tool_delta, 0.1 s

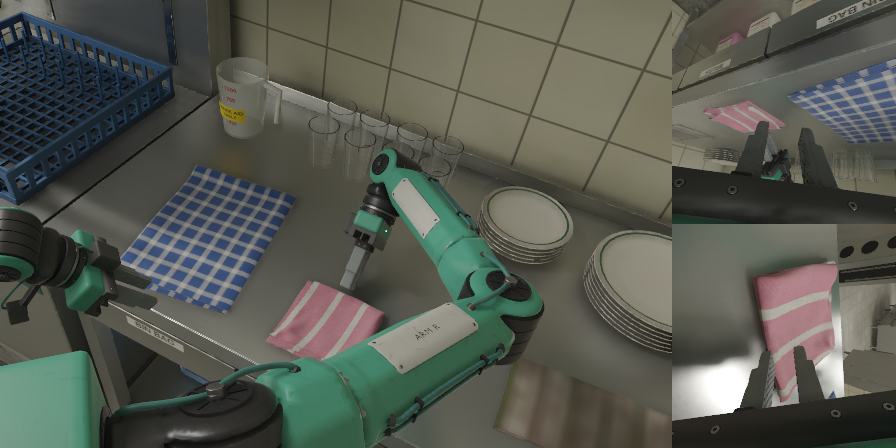R 97 794 681, -34 66 -67, -30 -75 -59, 20. L -221 711 566, 63 72 28, -40 -1 92, 31. Camera 831, 6 69 72, 100 -9 0

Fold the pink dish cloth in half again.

R501501478502500500506 L500500500
